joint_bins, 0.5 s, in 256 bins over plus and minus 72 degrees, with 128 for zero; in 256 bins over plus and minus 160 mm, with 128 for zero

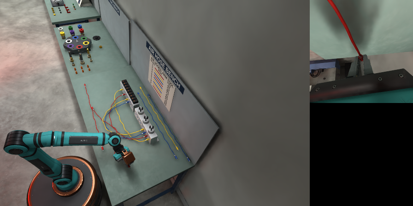R joints 26 -13 121 -44 56 79, 473 -348 88, 5 -67 -74, 100 8 -1, 13. Base. Camera 204 -811 1450, 45 45 -77, 78 -62 9

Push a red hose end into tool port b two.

117 125 128 138 116 102 0 128 128 128
